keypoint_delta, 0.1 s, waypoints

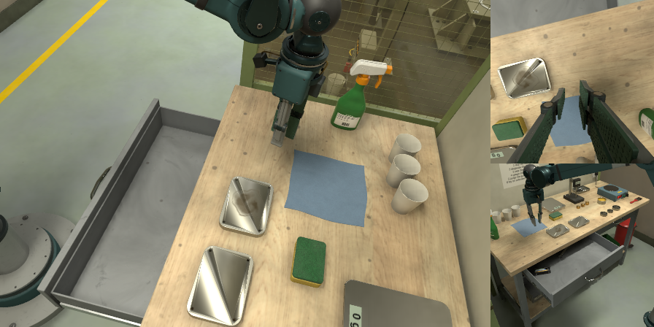R 141 586 575, -3 100 -1, 44 2 90, 30. Camera 870, 7 78 63, 100 -9 0

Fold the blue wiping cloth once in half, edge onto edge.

R559508514507502500506500500
